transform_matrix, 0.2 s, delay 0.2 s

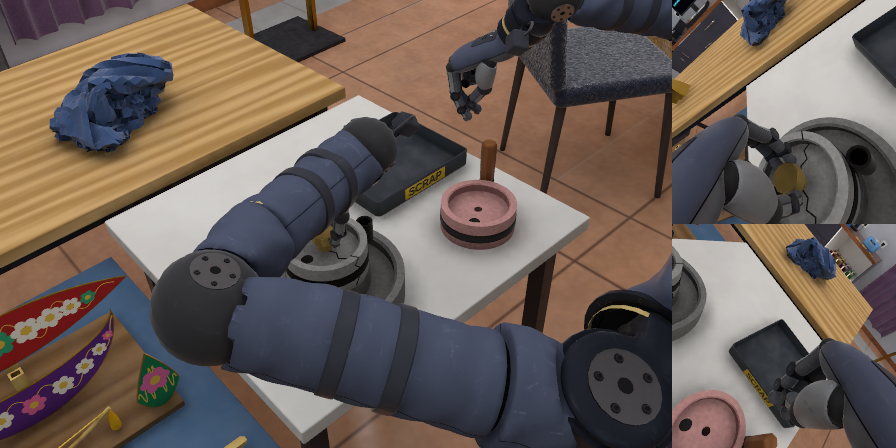R 538 -142 202, 0 0 -100, 92 39 0, 0, tips 15 57 119, 23 48 124, 5 39 119, -10 43 56, -22 42 51. L 538 160 136, 0 0 -100, -99 -16 0, 25, tips 15 -25 124, 25 -65 125, 7 -67 125, -10 -43 56, -22 -42 51. Camera -87 582 785, 62 -44 -65, -63 -77 -8
right matrix: -0.386 0.922 -0.001 0.538 0.922 0.386 -0.005 -0.142 -0.004 -0.002 -1.000 0.202; gripper: 0.000; thumb: 0.015 0.057 0.119; index: 0.023 0.048 0.124; middle: 0.005 0.039 0.119; ring: -0.010 0.043 0.056; little: -0.022 0.042 0.051
left matrix: 0.156 -0.988 0.005 0.538 -0.988 -0.156 -0.005 0.160 0.006 -0.004 -1.000 0.136; gripper: 0.025; thumb: 0.015 -0.025 0.124; index: 0.025 -0.065 0.125; middle: 0.007 -0.067 0.125; ring: -0.010 -0.043 0.056; little: -0.022 -0.042 0.051

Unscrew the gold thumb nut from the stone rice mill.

right matrix: -0.386 0.922 -0.001 0.538 0.922 0.386 -0.004 -0.143 -0.004 -0.002 -1.000 0.202; thumb: 0.022 0.085 0.097; index: 0.018 0.030 0.113; middle: 0.004 0.030 0.112; little: -0.021 0.041 0.051
left matrix: 0.700 -0.714 0.001 0.537 -0.714 -0.700 0.000 0.160 0.001 -0.001 -1.000 0.135; gripper: 0.011; thumb: 0.018 -0.044 0.119; index: 0.022 -0.053 0.123; middle: 0.006 -0.057 0.122; ring: -0.011 -0.043 0.056; little: -0.021 -0.042 0.051
